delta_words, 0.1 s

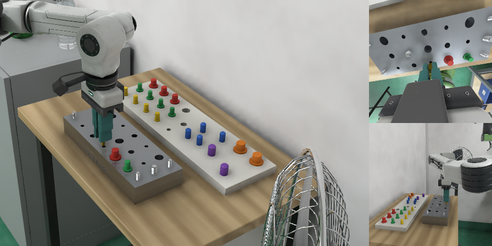R -143 680 1016, 0 100 0, 59 0 -80, 11. Base. Camera 1560, 3 54 84, 100 -5 0

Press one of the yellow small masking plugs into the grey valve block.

R down 4 tipaway 0 close 11 B500500500
